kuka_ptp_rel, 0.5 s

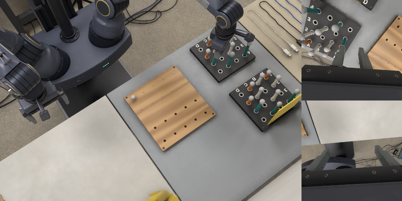R joints -11 4 4 94 -20 87 16, 384 -225 1060, 0 0 -100, 0 -100 0, 110. L joints 20 25 7 72 -23 79 15, 498 411 967, 0 0 -100, 43 -90 0, 32. Torso joints 430. Base. Camera 939 -141 2063, -36 19 -92, 56 83 -5

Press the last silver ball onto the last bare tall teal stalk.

L: PTP_REL {A1 -10.42, A2 -4.43, A3 1.55, A4 19.62, A5 -1.98, A6 -9.73, A7 17.73}
